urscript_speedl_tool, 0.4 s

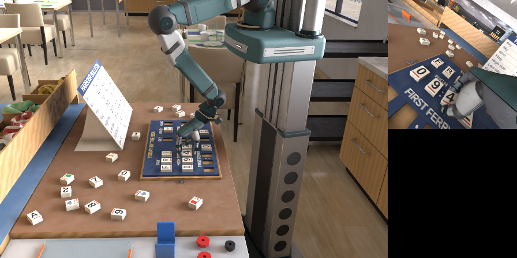R -16 706 1241, 1 99 -15, -99 -1 -16, 21, tips 14 22 124, 15 71 126, 7 44 67. Base. Camera 1540, 1 44 90, 100 -2 0

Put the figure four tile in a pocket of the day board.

speedl(in_tool([0.005, 0.002, -0.015, 0.00, 0.00, 0.00]), a=5)
rq_move(184)
set_thumb([-0.006, -0.029, 0.002])
set_index([-0.001, 0.027, 0.003])
set_middle([0.000, 0.000, 0.000])
set_base([0.000, 0.000, 0.000])
